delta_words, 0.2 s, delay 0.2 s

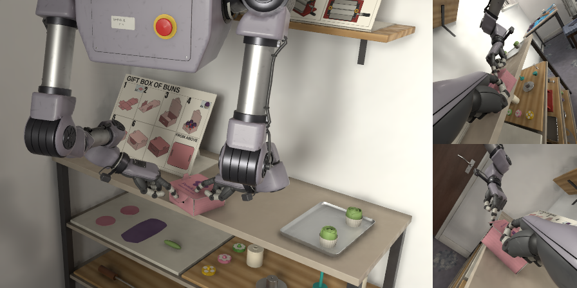R 28 725 1384, -34 90 25, -73 -43 54, 0, tips 32 78 94, 27 111 121, 5 40 64, -11 38 58, -27 36 55. L -151 730 1402, 27 95 14, -96 28 -5, 0, tips 33 -78 95, 27 -112 120, 5 -40 63, -11 -38 58, -27 -36 55. Base. Camera 764, 2 36 93, 100 -4 0

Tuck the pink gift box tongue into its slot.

R down 4 near 2 tipnear 1 tipright 1t500500500i499489504m500500500r500500500l500500500 L right 8 down 13 away 6 tipaway 2 ccw 1t500500501i500503501m500500500r500500500l500500500 B500500500
